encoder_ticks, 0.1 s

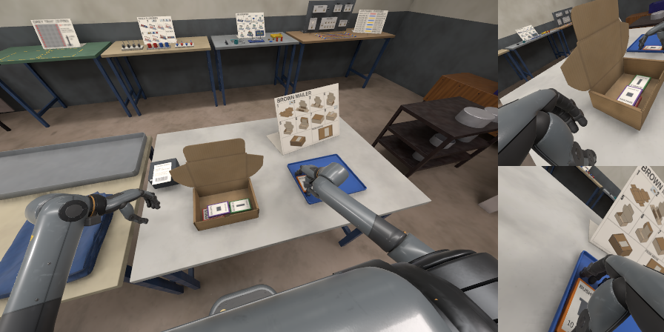R joints -10 48 -14 108 23 -49 31, 505 -383 817, 3 -1 -100, 100 -6 3, 96, tips 16 -13 122, 29 106 123, 6 107 124, -18 107 121. L joints -6 35 4 126 63 -81 -3, 451 244 935, -17 -29 -94, -87 50 0, 36, tips 17 -20 123, 26 -73 125, 6 -73 124, -15 -73 121. Torso joints 708. Base. Head -14 49. Camera 124 -18 1460, 64 -16 -75, -25 -97 0
1935,2592,1886,3274,2308,1493,2405,96,16,-13,122,29,106,123,6,107,124,-18,107,121,1975,2441,2089,3479,2764,1125,2013,36,17,-20,123,26,-73,125,6,-73,124,-15,-73,121,708,0,0,2048,1884,2603

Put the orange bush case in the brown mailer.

1943,2593,1879,3263,2321,1488,2400,93,16,-3,124,29,102,125,6,101,125,-18,102,121,1978,2441,2087,3477,2763,1125,2015,37,17,-20,123,26,-72,125,6,-73,124,-15,-73,121,708,0,0,2048,1884,2603
